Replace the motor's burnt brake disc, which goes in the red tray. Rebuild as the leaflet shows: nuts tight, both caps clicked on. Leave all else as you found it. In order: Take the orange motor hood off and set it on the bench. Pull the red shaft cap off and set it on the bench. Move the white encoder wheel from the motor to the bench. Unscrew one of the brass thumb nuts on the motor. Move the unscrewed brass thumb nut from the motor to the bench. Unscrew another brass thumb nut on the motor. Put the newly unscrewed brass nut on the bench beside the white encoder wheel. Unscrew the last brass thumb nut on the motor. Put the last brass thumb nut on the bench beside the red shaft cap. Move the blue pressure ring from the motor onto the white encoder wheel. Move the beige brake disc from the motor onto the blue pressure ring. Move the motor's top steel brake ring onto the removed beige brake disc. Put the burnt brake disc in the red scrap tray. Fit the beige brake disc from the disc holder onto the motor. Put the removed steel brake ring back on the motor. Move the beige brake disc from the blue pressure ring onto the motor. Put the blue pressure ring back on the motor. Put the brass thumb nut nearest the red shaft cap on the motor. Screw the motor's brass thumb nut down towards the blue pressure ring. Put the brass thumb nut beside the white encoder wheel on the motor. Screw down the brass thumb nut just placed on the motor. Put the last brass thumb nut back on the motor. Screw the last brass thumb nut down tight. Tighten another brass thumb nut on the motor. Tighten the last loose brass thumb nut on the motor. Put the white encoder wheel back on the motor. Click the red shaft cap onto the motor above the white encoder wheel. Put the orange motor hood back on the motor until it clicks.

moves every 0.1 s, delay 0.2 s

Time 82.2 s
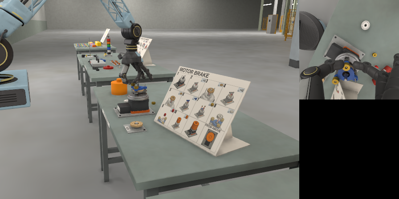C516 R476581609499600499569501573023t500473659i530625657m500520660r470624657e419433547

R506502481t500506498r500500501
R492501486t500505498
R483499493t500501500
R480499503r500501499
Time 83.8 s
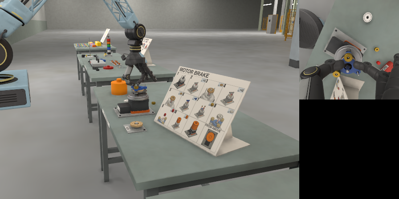C516 R481582601499600500569501573021t500476658i530625657m500521660r470623658e421433543

R481500514t500499500
R483501521m500494498
R492502521m500491498
R508501514m500492498
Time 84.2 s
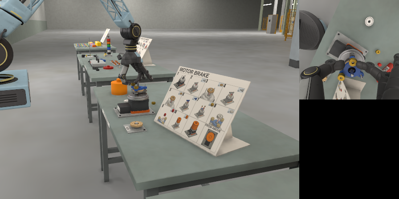C516 R475581604500600500569500572028t500477657i530625657m500528662r470623658e418430543

R518500507m500498500
R520499495m500501500
R520500486
R517501479t500505499
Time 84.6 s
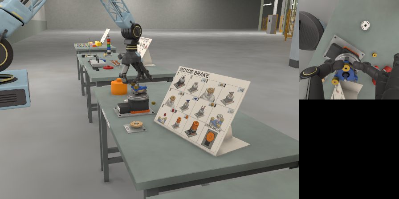C516 R476581609499600499569501573023t500473658i530625657m500520660r470623658e419433547

R507502479t500507499
R491502485
R483500493t500501500
R480499504
